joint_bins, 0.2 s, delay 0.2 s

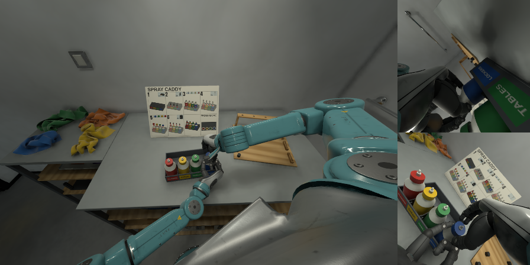R joints 62 70 -85 138 26 -77 86, 383 -270 138, 0 -1 -100, 99 -17 0, 43, tips 14 17 124, 24 76 126, 6 75 125. L joints 37 -8 -93 69 -74 -26 25, 379 -270 99, 91 -40 -7, 40 92 -1, 17, tips 8 -25 123, 14 -70 125, 6 -45 63. Torso joints 376. Base. Head -32 45. Camera 113 -43 616, 60 -38 -70, -54 -84 0

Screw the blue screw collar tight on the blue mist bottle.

152 135 107 110 186 173 29 115 128 128 128 128 128 128 128 128 128 128 128 128 127 127 128 129 6 127 129 129 127 127 129 128 128 128 129 128 128 128 128 128
